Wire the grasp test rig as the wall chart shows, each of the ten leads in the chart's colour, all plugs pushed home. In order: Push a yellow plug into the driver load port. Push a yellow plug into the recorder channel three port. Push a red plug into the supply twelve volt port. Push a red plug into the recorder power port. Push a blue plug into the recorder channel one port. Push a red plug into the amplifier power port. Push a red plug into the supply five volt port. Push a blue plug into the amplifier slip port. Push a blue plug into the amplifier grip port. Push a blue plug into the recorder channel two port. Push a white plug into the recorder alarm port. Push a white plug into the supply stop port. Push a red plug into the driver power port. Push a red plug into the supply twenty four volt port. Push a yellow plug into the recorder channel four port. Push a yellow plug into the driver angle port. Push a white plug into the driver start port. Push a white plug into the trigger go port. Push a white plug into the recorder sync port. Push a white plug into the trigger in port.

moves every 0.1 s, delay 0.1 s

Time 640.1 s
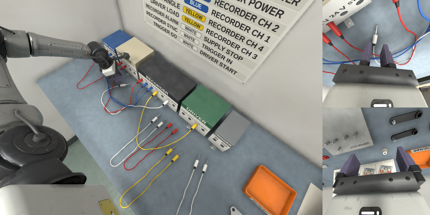C562 R609642183503600499435503576094e582581107 L441655380525597503517498401025e378564332 E550562

L500509500
L500507500
hold
hold
hold
L500503500
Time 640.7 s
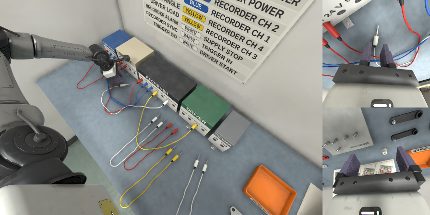C562 R609642183503600499435503576094e582581107 L441658380525597503517499401025e379566333 E550562

L500507500
L500510499
L499511499
L499511500
L500511500
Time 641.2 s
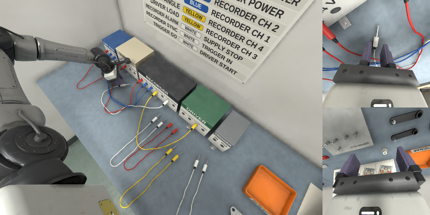C562 R609642183503600499435503576094e582581107 L441663380525597503517498401025e380568334 E550562

L501510500
L500510500
L500511501
L500511500
L500510500
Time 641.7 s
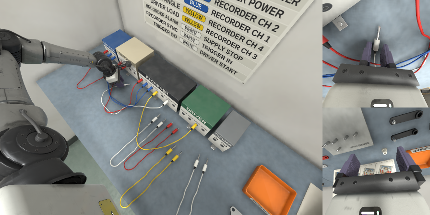C562 R609642183503600499435503576094e582581107 L441669380525597503517498401025e382572335 E550562

L500508500
L500505500
hold
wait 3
L500501500500500500475
hold
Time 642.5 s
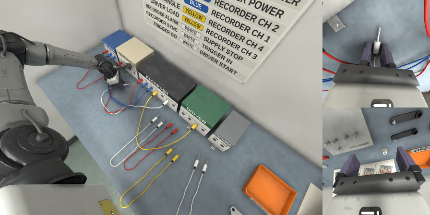C562 R609642183503600499435503576094e582581107 L441672380525597503517499401025e383574336 E550562

hold
hold
hold
hold
hold
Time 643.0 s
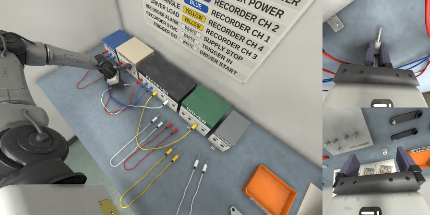C562 R609642183503600499435503576094e582581107 L441672380525597503517498401012e383574336 E550562

hold
L500497500500498500500
L500494500500497500500
L500491500500496500500
L500489500500494500500
L499489500500494500500
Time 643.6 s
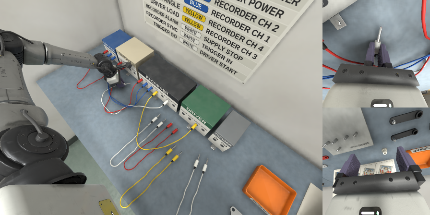C562 R609642183503600499435503576094e582581107 L441669380525597504522498403012e381571335 E550562

L499491500500494500500
L501493499500493500500
L501494499500493500500
L500495498500492500500
L500496498500492500500
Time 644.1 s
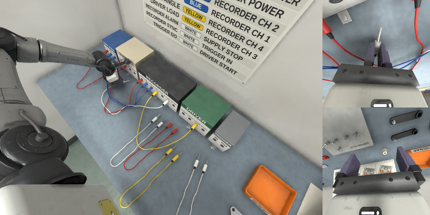C562 R609642183503600499435503576094e582581107 L441665379524597507535499406012e380568334 E550562

L500496498500493500500
L500496498499493500500
L500496498500492500500
L501496499500492500500
L501496498500492500500
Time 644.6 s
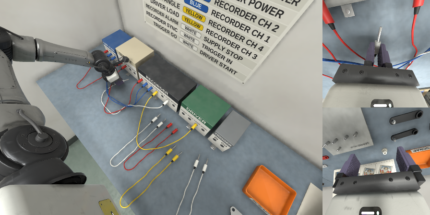C562 R609642183503600499435503576094e582581107 L441663378523597511549499413012e379566333 E550562

L501496498500492500500
L500496498500492500500
L501497499500492500500
L503498499500492500500
L504500500500492500500
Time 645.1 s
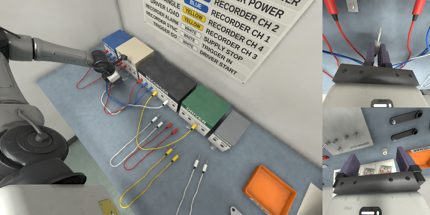C562 R609642183503600499435503576094e582581107 L441661377521597514562498421012e379565333 E550562

L505502501500491500500
L506502502500491500500
L506501502500494500500
L505501503500497500500
L505501504500498500500
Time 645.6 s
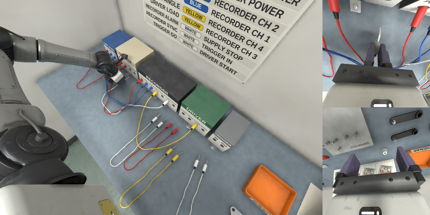C562 R609642183503600499435503576094e582581107 L444661378519597517572498431012e380568334 E550562

L505500505
hold
L501500501
L500500500
hold
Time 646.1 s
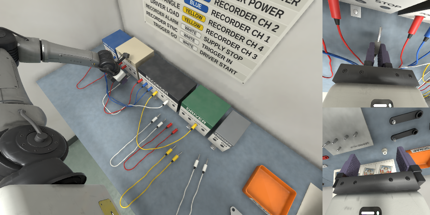C562 R609642183503600499435503576094e582581107 L446661380518597517573498431012e381570335 E550562

hold
L502499502
L504499504
L506500506500501499500
L507500507
L506500506
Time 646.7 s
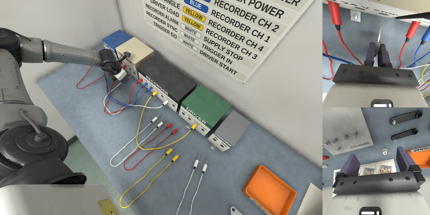C562 R609642183503600499435503576094e582581107 L448661382519597517572498431012e382571336 E550562

L505500505
L504500504
L504500504
L503500503
L503500502
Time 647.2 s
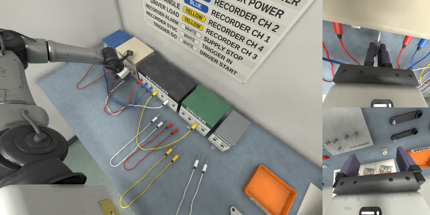C562 R609642183503600499435503576094e582581107 L450661384519597517572498431012e384574337 E550562

L502500502
L502500503
L502500503
L502499502
L502499501
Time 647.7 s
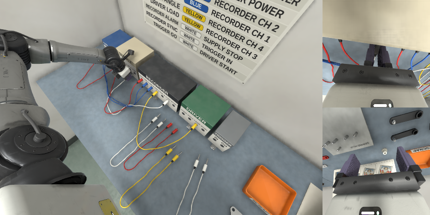C562 R609642183503600499435503576094e582581107 L451661385519597517572498431012e385575337 E550562

L502499501500500500500
hold
hold
L502500501
L503500503
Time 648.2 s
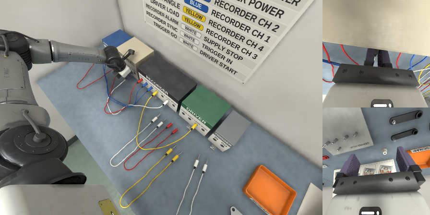C562 R609642183503600499435503576094e582581107 L452661386519597517572498431012e385575337 E550562

L504499504
L504499504
L504500504
L505500505
L506499505
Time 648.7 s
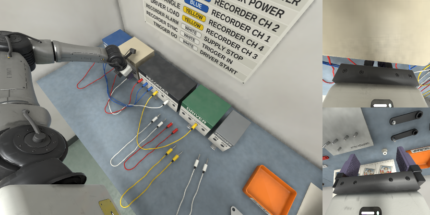C562 R611639178503600499435503576094e584577102 L455658382519597516572498431012e388574333 E550562

L505499505
L506499505
L507499506
L508499507e505501503
L508499508
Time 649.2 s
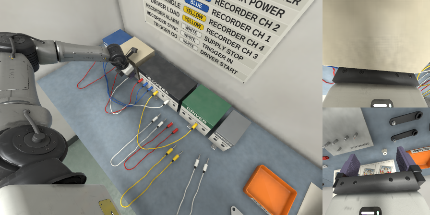C562 R611639178503600498435503576094e584577102 L457658384518597516572498431012e390575334 E550562

L508499507
L507499507
hold
hold
hold
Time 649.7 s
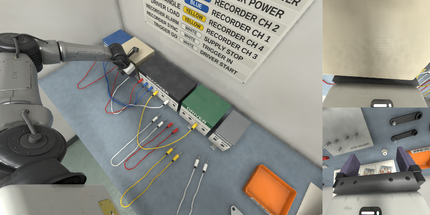C562 R611639178503600498435503576094e584578102 L458659385518597516572498431012e391576335 E550562

L504499503
L503499502
L501499500
L500499499
hold
hold
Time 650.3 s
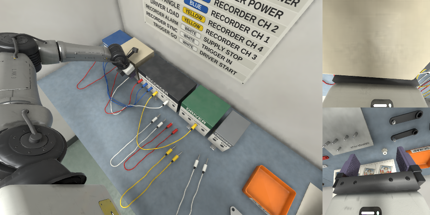C562 R609643183503600499435503576094e582581107 L456662390518597517573498431012e389579339 E550562

L500499499500501499514
L500499499500501499510
hold
L500500499500500500500
L499500499
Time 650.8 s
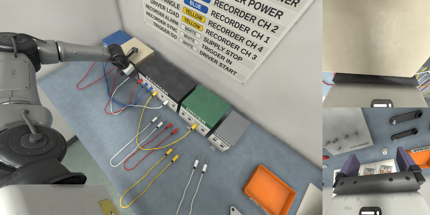C562 R609643183503600499435503576094e582581107 L456662390519597516572497431022e388579339 E550562

L498497498
L497493497
L496490496
L494488495
L493488493
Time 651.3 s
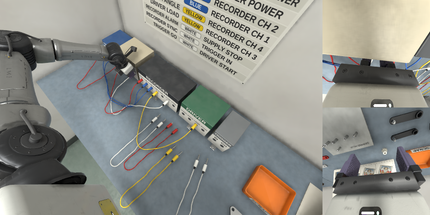C562 R609643183503600499435503576094e582581107 L454658388519597516572498431022e386575338 E550562

L492489492
L490491489
L486493486500500500505
L484494482
L485495479
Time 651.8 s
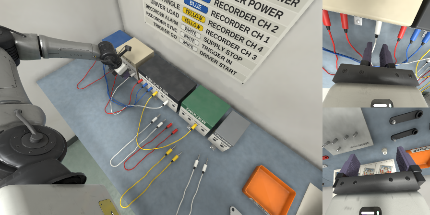C562 R609643183503600499435503576094e582581107 L448653381519597517572498431022e380567334 E550562

L494496477
L507497476500501500497
L519499473
L526499471499501500500
L529500470
